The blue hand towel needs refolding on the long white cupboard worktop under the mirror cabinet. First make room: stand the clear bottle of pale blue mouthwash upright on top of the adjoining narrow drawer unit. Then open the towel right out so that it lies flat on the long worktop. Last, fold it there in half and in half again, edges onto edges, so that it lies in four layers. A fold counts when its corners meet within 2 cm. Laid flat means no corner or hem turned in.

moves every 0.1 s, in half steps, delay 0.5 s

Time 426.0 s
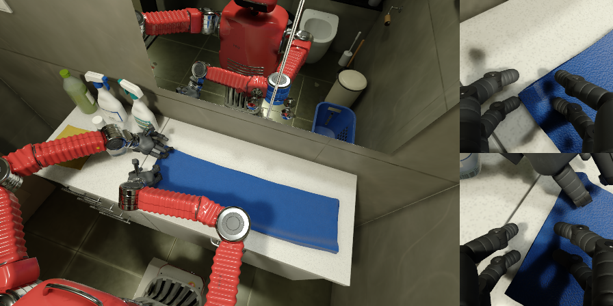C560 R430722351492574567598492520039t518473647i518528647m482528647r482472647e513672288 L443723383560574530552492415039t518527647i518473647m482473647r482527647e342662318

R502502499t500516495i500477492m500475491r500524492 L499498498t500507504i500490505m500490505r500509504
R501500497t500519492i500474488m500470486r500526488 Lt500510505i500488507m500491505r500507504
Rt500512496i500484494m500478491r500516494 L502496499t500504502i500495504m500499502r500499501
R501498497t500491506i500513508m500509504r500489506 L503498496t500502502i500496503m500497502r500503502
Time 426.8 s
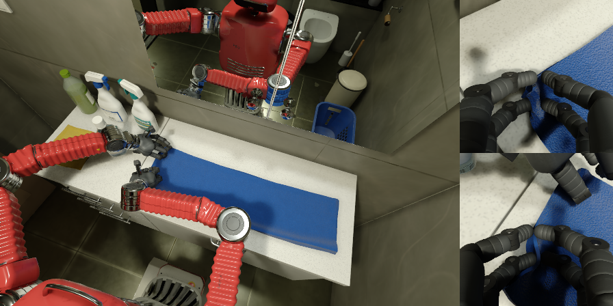C560 R431724351492574567598492520000t518491641i518503639m482511643r482493641e514673288 L443724382560574530552492415010t518515645i518489644m482487645r482515645e342662318

R504500500t500500501i500500501m500498500r500502500 L503500496t500495500i500506500m500506500r500495500
Rt500510496i500485493m500485494r500515494 Lt500495500i500505500r500495500
Rt500501501i500499501m500500501r500500501 Lt500495500i500506500m500507499r500495500
Rt500501502i500500503m500504502r500496502 L501502497t500495500i500506500m500508499r500494500
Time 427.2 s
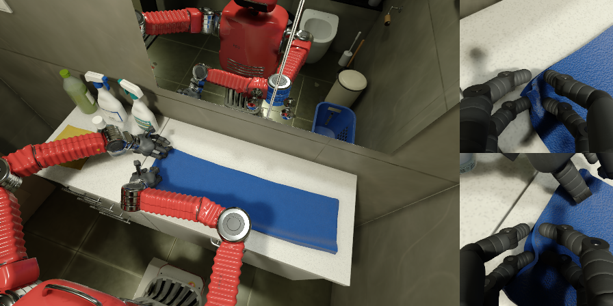C560 R431724351492574567598492520009t518486645i518511645m482513644r482489644e514673288 L444723382560574530552492415013t518515647i518487647m482486646r482515646e342662318

R503500501t500501502 Lt500495500i500506499r500499499
Rt500504500i500497501m500503501r500497501 Lt500493500i500506499m500503499
R504500500t500506500i500494500 L501500497t500492496i500513494m500513494r500487495
R505490497t500506500 L505490497t500484491i500525487m500524487r500474489
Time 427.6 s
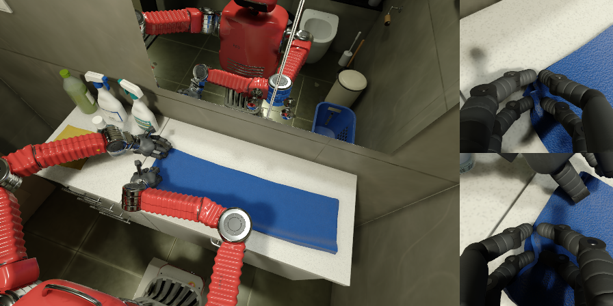C560 R432724351492574567598492520000t518491645i518506644m482510645r482491645e515673288 L444723381560574530552492415000t518508647i518493647m482491648r482512647e343662318

R509478495t500507500i500494499 L510478497t500476485i500537476m500535478r500463480e509482500
R514462493t500509495i500486493m500491497r500510496 L514462497t500473482i500540471m500540472r500459474e508476498
R515452490t500519489i500471483m500475489r500525488 L518450495t500473483
R512458492t500527482i500460471m500465479r500535479 L513458495
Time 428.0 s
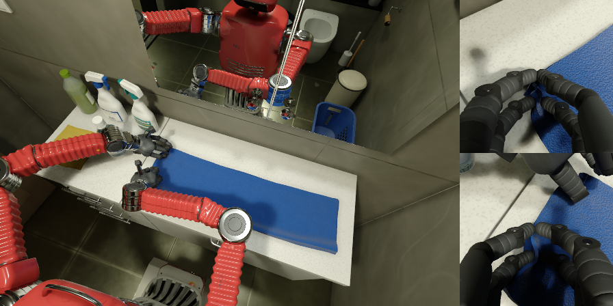C560 R432723351492574567598492520000t518492647i518506647m482512646r482489646e515673288 L444723381560574530552492415000t518506648i518494649m482492648r482513648e343662318

R506474495t500528482i500460471m500468480r500532480 L508474498
Rt500527483
R499494498 L501494497
hold
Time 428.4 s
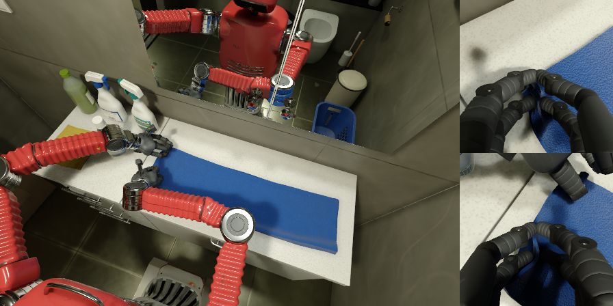C560 R433721351492574567598492520000t518494649i518506649m482513646r482488646e517671288 L445721381560574530552492415000t518504647i518495648m482493648r482511647e344659318

hold
hold
hold
L499498498
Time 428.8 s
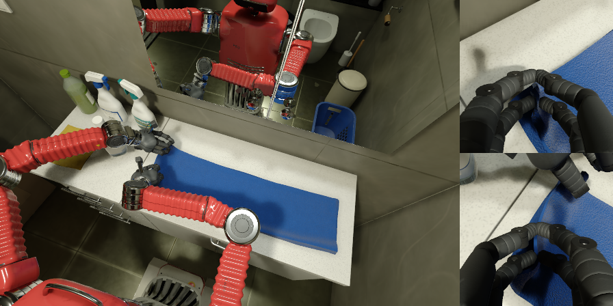C560 R436714350492574567598492520000t518496647i518505648m482508645r482493645e519668287 L448714381560574530552492415000t518504647i518495648m482493648r482510647e345657318

hold
L500498500
hold
hold
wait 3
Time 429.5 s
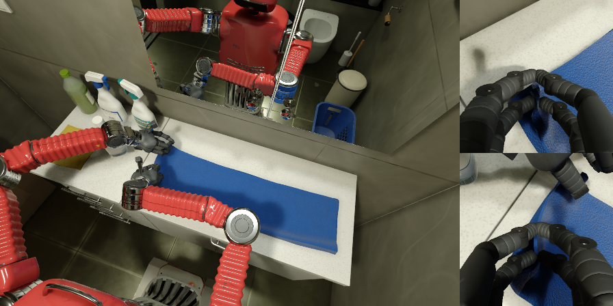C560 R436714350492574567598492520000t518496647i518505648m482508645r482493645e519668287 L448714381560574530552492415000t518504647i518495648m482493648r482510647e345657318

hold
hold
hold
hold
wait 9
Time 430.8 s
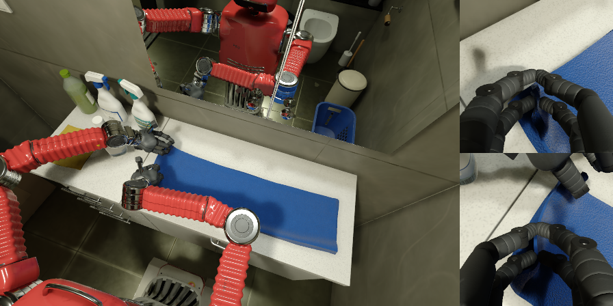C560 R436714350492574567598492520000t518496647i518505648m482508645r482493645e519668287 L448714381560574530552492415000t518504647i518495648m482493648r482510647e345657318

hold
hold
hold
hold
hold
hold
hold
hold
hold
hold
hold
hold
hold
Lr500461475
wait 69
R496506500499500503500 L495506498504496503500
R490514503498500505500 L490514498506492503500
R487524505498500510500 L486522498507490505500
R485524506498500510500i500461472 L483524502507488505500t500474484i500539472r500462476
R488518502500500504500t500519489i500470481m500476487r500524487 L488516502504490503500t500481489i500530481m500531481r500470483
R489506501501500497500t500507495i500487492m500488496r500511496 L492506502499492498500t500492495i500514492m500516492r500483493
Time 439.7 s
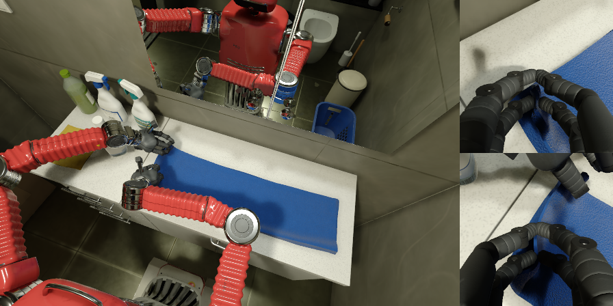C560 R436714350492574567598492520000t518496647i518505648m482508645r482493645e519668287 L448714381560574530552492415000t518504647i518495648m482493648r482510647e345657318

R493498499502500495500t500495499i500504498m500502501r500497501 L495498503496494497500t500504499i500498498m500500498r500498499
R495496498502500495500t500497500i500502499m500499502r500500502 L496496502495496496500t500501499i500500498m500502498r500496499
R495496498501500493500t500495500i500505499m500503501r500496501 L499496503495498496500t500503500i500497499m500500497r500499499
R495496498503500492500i500503500 L496496502495498496500m500502498
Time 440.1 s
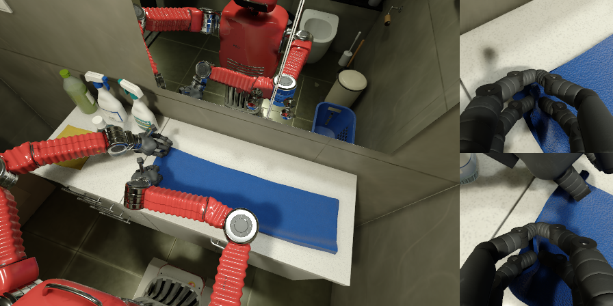C560 R433719351488575566598498520000t518496647i518505648m482508645r482493645e518672287 L445719381555574537558497419000t518504647i518495648m482493648r482509647e345655318

R495496498503500492500t500494500i500506500m500505500r500494500 L495496503495496496500t500505501i500495500m500499498r500502499
R497496499501500493500t500499500i500502500m500501500r500499500 L497496504495496496500t500502500i500498500m500501498r500500499
R495496498501500493500t500497500i500504500m500503500r500497500 L497496504495498496500t500504500i500495500m500498498r500503499
R493498499502500495500r500499500 L496496502494498497500t500501500i500498500m500499499r500502500
